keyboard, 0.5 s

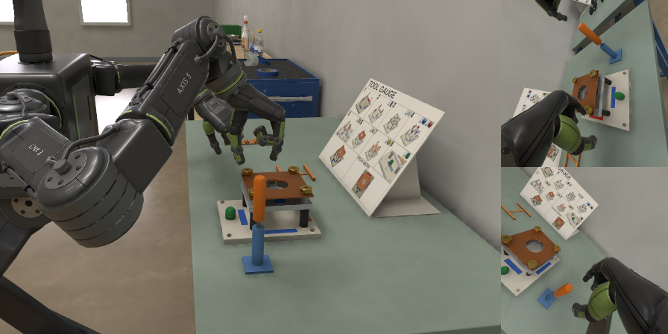R 18 271 728, 0 100 0, 94 0 34, 30, tips 15 16 124, 15 77 125, 7 44 74, -10 40 66, -21 39 60. L -50 369 1007, 21 95 23, -76 1 65, 28, tips 15 -17 125, 15 -77 126, 6 -43 74, -10 -40 66, -21 -39 59. Base. Camera 517, 1 37 93, 100 -2 0

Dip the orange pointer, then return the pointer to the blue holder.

R> d2 f20 w17 q3 x1 L> d1 r43 w74 k6 q18 j4 x1
